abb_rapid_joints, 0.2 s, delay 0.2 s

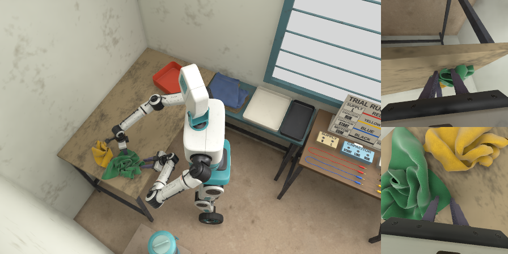R joints 75 4 -93 44 82 -74 21, 594 -56 818, 5 2 -100, 36 -93 0, 36. L joints 57 23 -112 115 -8 -89 101, 444 39 826, 82 -8 -57, 16 99 8, 40. Torso joints 403. Base. Camera -1 801 2596, 7 -51 -85, -100 -8 -4
T_ROB_R: MoveAbsJ [75.3,3.5,-93.1,43.8,81.5,-73.8,20.8], vmax, fine, tool0;
T_ROB_R: g_MoveTo 35.6;
T_ROB_L: MoveAbsJ [57.0,22.5,-112.0,115.1,-8.0,-88.8,101.3], vmax, fine, tool0;
T_ROB_L: g_MoveTo 39.8;
Set_torso [403.2];
Set_base [0.0,0.0,0.0];

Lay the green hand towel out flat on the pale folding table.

T_ROB_R: MoveAbsJ [74.9,3.0,-93.1,42.8,81.3,-73.3,20.3], vmax, fine, tool0;
T_ROB_L: MoveAbsJ [56.8,22.4,-111.7,113.5,-8.0,-87.2,101.2], vmax, fine, tool0;
Set_base [-0.2,0.0,0.0];
